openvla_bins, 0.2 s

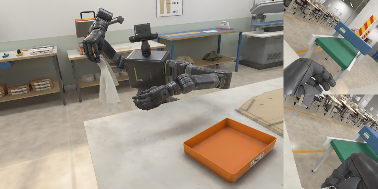R -198 -155 936, 7 98 21, -42 22 -88, 0, tips 15 41 125, 23 48 125, 6 48 126, -13 47 122, -28 49 109. L -19 10 924, -89 16 42, 33 -39 86, 31, tips 15 -24 125, 21 -70 125, 4 -70 125, -13 -71 121, -27 -72 109. Camera 1407, -6 -92 -39

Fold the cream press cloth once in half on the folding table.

130 126 128 125 117 136 0 128 128 128 128 128 128 128 128 128 128 128 128 128 128 128 128 128 128 128 128 128 83 128 128 128 128 128 128 128 128 128 128 128 128 128 128 128
